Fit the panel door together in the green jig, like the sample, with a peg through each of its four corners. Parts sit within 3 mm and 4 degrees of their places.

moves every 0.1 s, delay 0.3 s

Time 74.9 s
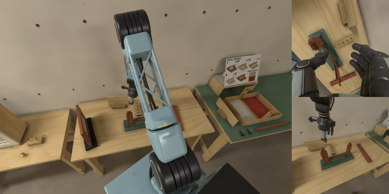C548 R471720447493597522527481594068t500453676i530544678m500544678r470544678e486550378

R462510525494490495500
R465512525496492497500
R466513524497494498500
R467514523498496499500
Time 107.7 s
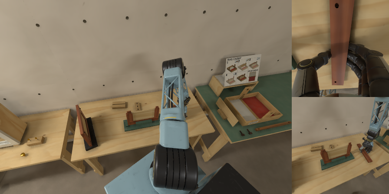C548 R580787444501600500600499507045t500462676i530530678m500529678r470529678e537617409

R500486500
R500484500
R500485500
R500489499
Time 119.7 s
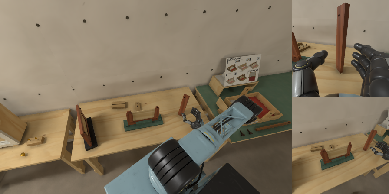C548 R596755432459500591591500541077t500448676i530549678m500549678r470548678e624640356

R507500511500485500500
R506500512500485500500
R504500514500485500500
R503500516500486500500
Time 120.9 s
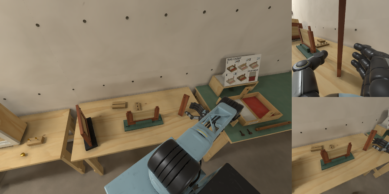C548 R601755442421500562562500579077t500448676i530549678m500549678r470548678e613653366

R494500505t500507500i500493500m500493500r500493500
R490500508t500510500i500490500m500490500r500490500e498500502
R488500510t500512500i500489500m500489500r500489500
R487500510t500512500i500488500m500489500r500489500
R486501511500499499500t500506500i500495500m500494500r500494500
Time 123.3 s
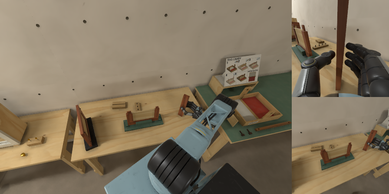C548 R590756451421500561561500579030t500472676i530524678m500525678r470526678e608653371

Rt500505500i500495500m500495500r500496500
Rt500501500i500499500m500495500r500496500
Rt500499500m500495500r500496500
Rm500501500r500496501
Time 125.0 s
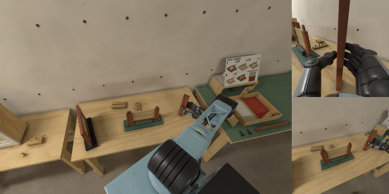C548 R590756451421500561561500579014t500479675i530516678m500516678r470516678e608653371

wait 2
R500493500
R499484500
R499474500
R498469500e505466502
R498468500498499496500
R497470499495497492500
R494472498493496489500
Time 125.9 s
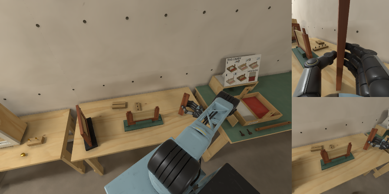C548 R589751451421500562562500579014t500479675i530516678m500516678r470516678e609646372

R492473497492495489500
R492474496492495488500
R493474496492495488500
R492474497492495488500
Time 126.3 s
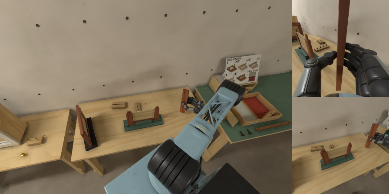C548 R588739451421512560560499580013t500479675i530516678m500516678r470516678e607626376

R492476498491495488500e474451508
R491478498491495488500
R488479497492495488500
R485481497494494487500
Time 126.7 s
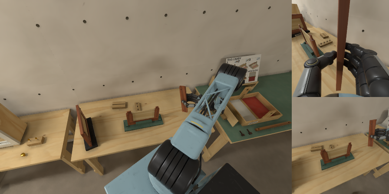C548 R585729449421531552555499584013t500479675i530516678m500516678r470516678e599604381

R482485497495492487500
R481488496495492487500
R480490495495492488500
R479489496495492488500
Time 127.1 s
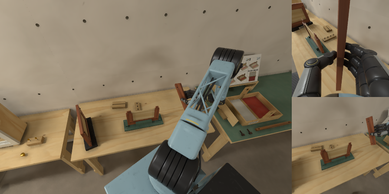C548 R580720448425550543549499587013t500479675i530516678m500516678r470516678e587585383

R479489497495492487500
R479489498495492487500
R479490497495492487500e462476502
R478490496495492487500
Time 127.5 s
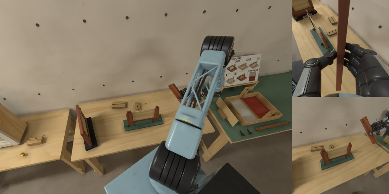C548 R572716446431565531539497592013t500479675i530516678m500516678r470516678e572573386

R478491496495492487500
R477492496495492488500
R475494496495492488500
R474496495497492488500
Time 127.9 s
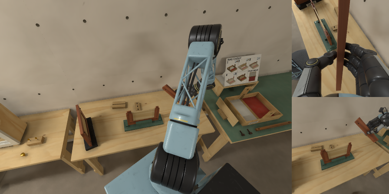C548 R564713444441578520528497596013t500479675i530516678m500516678r470516678e556563387

R471497495499492488500
R468500493500492489500e463485495
R465502494501492489500
R464504494501492489500
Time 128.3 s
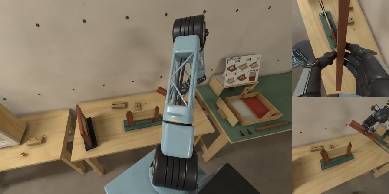C548 R555710442454588509517499598013t500479675i530516678m500516678r470516678e539556387

R463504493501492489500
R462504493502492489500e461491491
R462504493502492489500
R463504493501492489500
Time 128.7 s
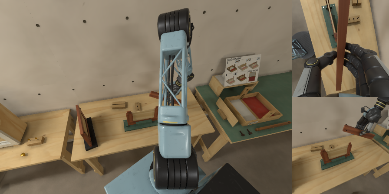C548 R541712440467594506506496600013t500479675i530516678m500516678r470516678e523551385

R463504493501492489500t500519492m500487495
R462505493502492489500e456498489
R463506492502492490500
R464506493501494491500
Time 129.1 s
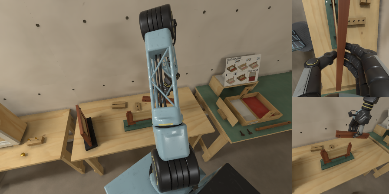C548 R526714437482598505493494600013t500479675i530516678m500516678r470516678e506548381

R465507493501495493500
R465509493500497496500e469506492
R468510493500499498500
R469510493
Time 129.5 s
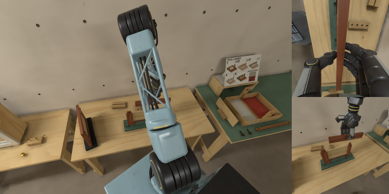C548 R512716434495600506482493598013t500479675i530516678m500516678r470516678e488548377

R469510494
R478512495
R490513498
R499510499
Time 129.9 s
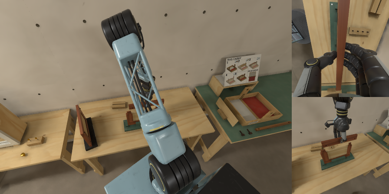C548 R498720431499600506479494598013t500479675i530516678m500516678r470516678e476551374

hold
hold
hold
hold
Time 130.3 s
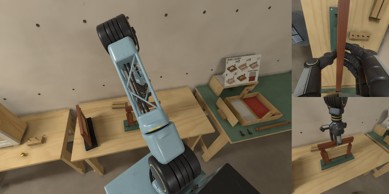C548 R492725430499600506479494598013t500479675i530516678m500516678r470516678e472554375

hold
hold
hold
R500500500e506499502
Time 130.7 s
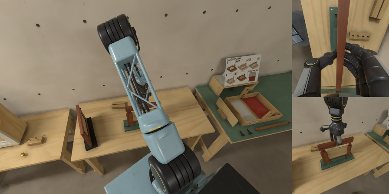C548 R492725430499600506479494598013t500479675i530516678m500516678r470516678e473554375

R500501500
R500502500
R500502499
R499502499
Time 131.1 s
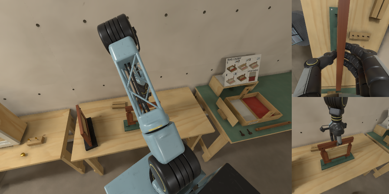C548 R492725430499600506479493598013t500479675i530516678m500516678r470516678e474554375

R500502499500499501500
R500502499
R500501499
hold
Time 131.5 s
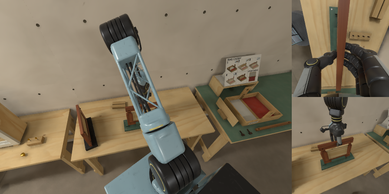C548 R492726430499600506479494598013t500479675i530516678m500516678r470516678e474554376

R499500500
hold
hold
hold
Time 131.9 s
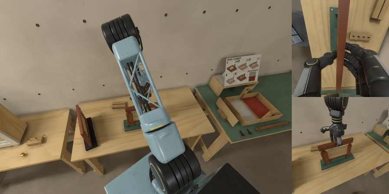C548 R492727430498600506478493597013t500479675i530516678m500516678r470516678e476554377

hold
hold
R500500500
R500501499
R499501499
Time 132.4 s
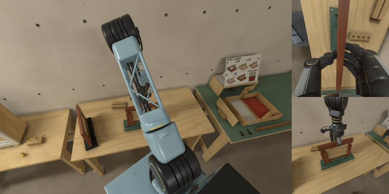C548 R492727430498600506478493597013t500479675i530516678m500516678r470516678e476555377

R499501500
R500501500
R500502499
R500502499
R500502500
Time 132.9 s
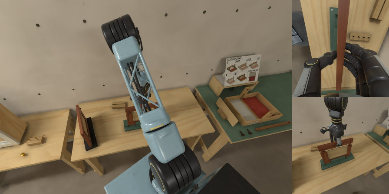C548 R492728430498600506478493597013t500479675i530516678m500516678r470516678e475555377

R501502500
R501502500
R501502500
R500503500
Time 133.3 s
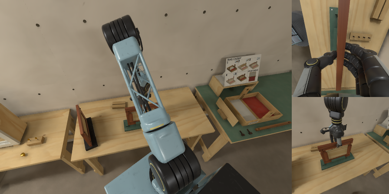C548 R492729430498600506478493597013t500479675i530516678m500516678r470516678e476556378

R500503500
R500503500
R500503500t500518493i500489496m500486494r500489496
R500503500
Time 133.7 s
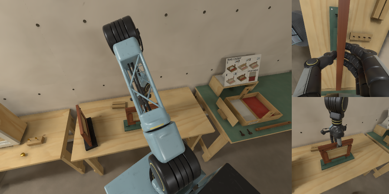C548 R492730430498600506478493597013t500479675i530516678m500516678r470516678e476556379

R500503500
R500503500
R500503500
R500502501
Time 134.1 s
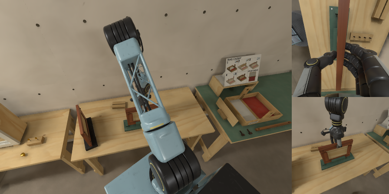C548 R492732430498600506478493597013t500479676i530516678m500516678r470516678e476558379

R500502501
R500502500
R500502499
R500502499
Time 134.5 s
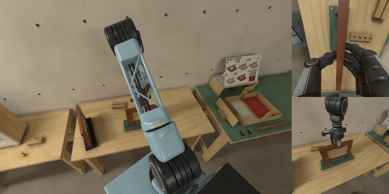C548 R492733430498600506478493597013t500479676i530516678m500515678r470515678e476559380

R500502499
R500502500
R500502500
R500502500
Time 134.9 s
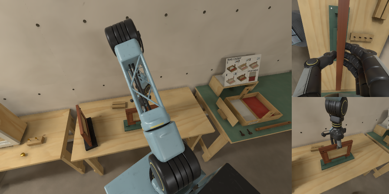C548 R492734430498600506478493597013t500479676i530516678m500515678r470515678e477559381

R500502500
R500502500
hold
R500500500
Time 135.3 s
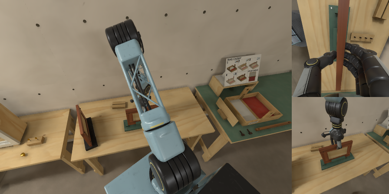C548 R492735430498600506478493597013t500479676i530516678m500515678r470515678e477560382

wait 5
Rt500516494i500491497m500489496r500491497
Rt500507498i500496499m500495499r500496499
Rt500499500i500501500m500501500r500501500
hold
Rt500499500i500501500r500501500
Ri500501500m500501500r500501500
Rt500498500i500502500m500502500r500502500
R500500499t500494500i500507500m500508500r500508500
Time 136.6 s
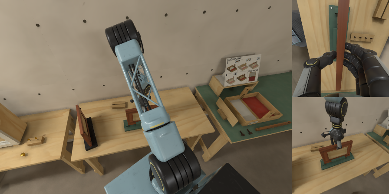C548 R492735430498600506478493597017t500477676i530517678m500517678r470517678e477560382

Rt500489499i500510500m500511500r500511500
Rt500488500i500512500m500513500r500513500
Rt500488500i500513500m500512500r500512500
Ri500510500m500510500r500510500
hold
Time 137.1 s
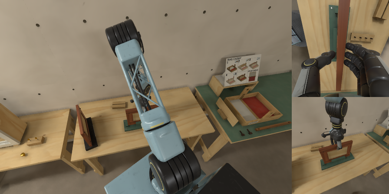C548 R492735430498600506478493597032t500470676i530525678m500525678r470525678e477560382

Rt500498500i500503500
hold
hold
hold
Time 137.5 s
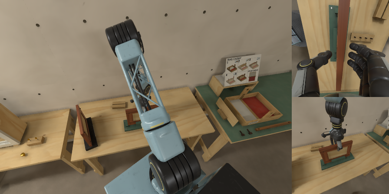C548 R492735430498600506478493597053t500461676i530536678m500537678r470537678e477560382

R500498500
R500494500
R500489500
R500484501
R500476501
R499469500
R499466499e492478478
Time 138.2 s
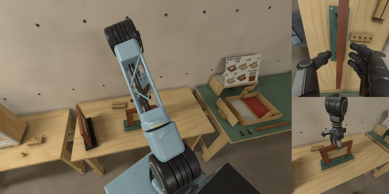C548 R492733430498600506478493597053t500461676i530537678m500537678r470537678e476559380

R500465499
R502469501
R501474501e495485483
R500484500
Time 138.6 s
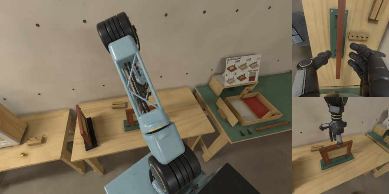C548 R491721430498600507478493597053t500461676i530537678m500537678r470537678e473551373

R500493499
hold
hold
hold
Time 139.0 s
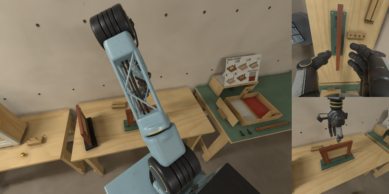C548 R492710430498600507478493597053t500461676i530537678m500537678r470537678e472544366

R500500501
R499500504501500500500
R497501509503500500500
R496501514505500500500
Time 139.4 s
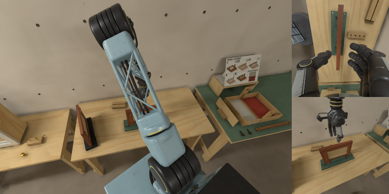C548 R492710430498600506478493597053t500461676i530537678m500537678r470537678e471544366

R495501520506500500500
R494500525507501500500
R493500529508501500500
R493500533510501499500e499506505
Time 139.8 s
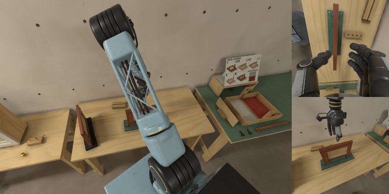C548 R491710434498599511478489597053t500461676i530537678m500537678r470537678e471545366

R493499538512501499500e498507506
R493498540512502499500
R493496543513503498500
R495495544514503498500e504508509
